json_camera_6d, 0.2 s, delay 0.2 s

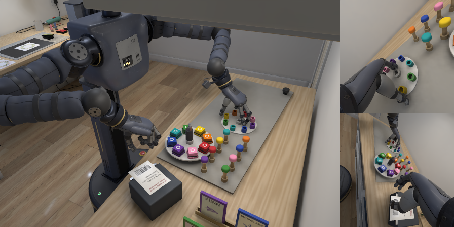R -87 100 812, 4 82 57, 94 -22 25, 40, tips 15 19 124, 24 74 125, 6 74 125, -10 40 66, -21 39 60. L 264 16 1089, 4 82 58, -78 -33 53, 94, tips 15 8 124, 24 -101 126, 6 -101 125, -10 -40 66, -22 -39 59. Base. Camera 1479, -4 -82 -58
{"right": {"position": [-0.087, 0.100, 0.812], "rotation": [-0.330, -0.532, 0.780, 0.943, -0.221, 0.248], "gripper": 0.040, "thumb": [0.015, 0.019, 0.124], "index": [0.024, 0.074, 0.125], "middle": [0.006, 0.074, 0.125], "ring": [-0.010, 0.040, 0.066], "little": [-0.021, 0.039, 0.060]}, "left": {"position": [0.264, 0.016, 1.089], "rotation": [-0.625, 0.471, -0.623, -0.780, -0.333, 0.530], "gripper": 0.094, "thumb": [0.015, 0.008, 0.124], "index": [0.024, -0.101, 0.126], "middle": [0.006, -0.101, 0.125], "ring": [-0.010, -0.040, 0.066], "little": [-0.022, -0.039, 0.059]}, "base": [0.000, 0.000, 0.000]}

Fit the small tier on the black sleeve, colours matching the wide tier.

{"right": {"position": [-0.087, 0.100, 0.812], "rotation": [-0.330, -0.532, 0.780, 0.943, -0.221, 0.248], "gripper": 0.040, "thumb": [0.015, 0.019, 0.124], "index": [0.024, 0.074, 0.125], "middle": [0.006, 0.074, 0.125], "ring": [-0.010, 0.040, 0.066], "little": [-0.021, 0.039, 0.060]}, "left": {"position": [0.266, 0.020, 1.091], "rotation": [-0.618, 0.474, -0.628, -0.785, -0.328, 0.525], "gripper": 0.092, "thumb": [0.015, 0.008, 0.125], "index": [0.024, -0.103, 0.125], "middle": [0.006, -0.101, 0.126], "ring": [-0.010, -0.040, 0.066], "little": [-0.021, -0.039, 0.060]}, "base": [0.000, 0.000, 0.000]}
